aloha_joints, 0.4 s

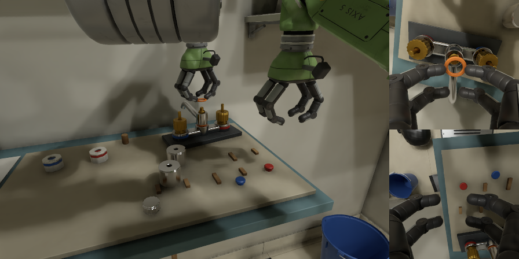R joints -15 -44 84 76 111 158 36, 383 -120 138, 0 0 -100, 0 100 0, 35, tips 19 -26 131, 18 25 131, -18 24 130, -18 -25 131. L joints -18 35 49 11 39 -118 -12, 625 18 132, -1 1 -100, -34 94 1, 24, tips 18 21 131, 18 -19 132, -18 -14 129, -18 15 130. Torso joints 786. Base. Camera -35 187 336, 89 -21 -41, -24 -97 -3
[-0.321, 0.605, 0.864, 0.195, 0.688, -2.056, -0.207, 0.19, 0.018, 0.021, 0.131, 0.018, -0.019, 0.132, -0.018, -0.014, 0.129, -0.018, 0.015, 0.130, -0.256, -0.760, 1.469, 1.324, 1.944, 2.755, 0.627, 0.28, 0.019, -0.026, 0.131, 0.018, 0.025, 0.131, -0.018, 0.024, 0.130, -0.018, -0.025, 0.131, 0.786, 0.000, 0.000, 0.000]

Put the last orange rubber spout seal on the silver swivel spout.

[-0.320, 0.596, 0.859, 0.204, 0.681, -2.042, -0.214, 0.08, 0.018, 0.018, 0.130, 0.018, -0.014, 0.129, -0.018, -0.014, 0.130, -0.018, 0.015, 0.129, -0.255, -0.760, 1.469, 1.323, 1.944, 2.755, 0.627, 0.28, 0.019, -0.026, 0.131, 0.018, 0.025, 0.131, -0.018, 0.024, 0.130, -0.018, -0.025, 0.131, 0.786, 0.000, 0.000, 0.000]
